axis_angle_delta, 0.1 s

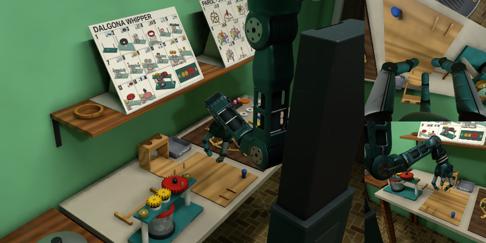R 329 -86 936, 14 9 -99, -4 100 8, 33, tips 0 -25 153, 21 12 153, -21 12 152. Base. Camera -525 797 1698, 68 -57 -45, -64 -77 0

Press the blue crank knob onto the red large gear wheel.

position: -1.1 -2.2 -1.0; rotation: -0.27 0.81 0.52 3.5; gripper: 3.4; thumb: 0.0 0.0 0.0; index: 0.1 0.1 0.0; middle: 0.0 0.0 0.0
base: 0.0 0.0 0.0
